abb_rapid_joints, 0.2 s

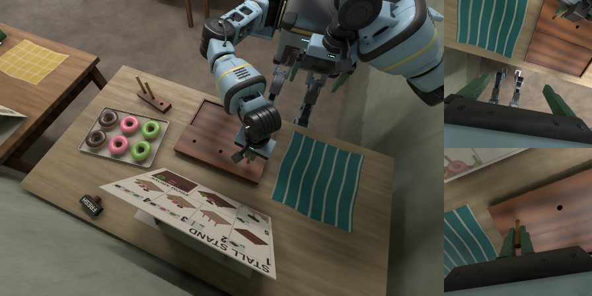R joints 137 19 -102 67 104 -88 56, 631 -132 890, 0 0 -100, -17 -98 0, 11. L joints 140 4 -66 86 -74 116 -91, 431 -27 1074, 0 0 -100, 0 -100 0, 110. Torso joints 303. Base. Camera 910 -138 1509, -40 -14 -91, -34 94 0
T_ROB_R: MoveAbsJ [136.7,19.3,-102.1,67.3,104.2,-87.6,56.4], vmax, fine, tool0;
T_ROB_R: g_MoveTo 10.9;
T_ROB_L: MoveAbsJ [140.2,3.7,-65.8,85.6,-74.0,115.5,-90.9], vmax, fine, tool0;
T_ROB_L: g_MoveTo 110.0;
Set_torso [302.5];
Set_base [0.0,0.0,0.0];

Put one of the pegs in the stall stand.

T_ROB_R: MoveAbsJ [136.4,19.4,-102.2,67.4,104.0,-87.4,56.5], vmax, fine, tool0;
T_ROB_R: g_MoveTo 33.9;
